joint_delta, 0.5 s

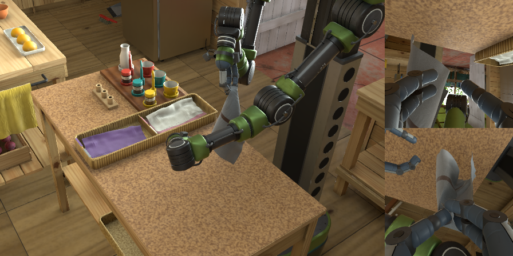R joints -32 17 138 8 -108 -165, 417 41 353, -3 26 -97, -89 -45 -9, 0, tips 0 -4 142, 12 3 144, -12 4 145. L joints -5 42 42 64 -107 145, 536 37 177, -82 -28 -50, 32 -95 0, 30, tips 0 24 145, 12 -23 147, -12 -23 147. Torso joints 676. Base. Camera 1273 999 1183, -47 -63 -61, -82 57 3

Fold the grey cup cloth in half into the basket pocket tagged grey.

R498499499498501501500t500512493i500490495m500488494 L500500499500500500501t500500500i500500501m500500499 B500500500
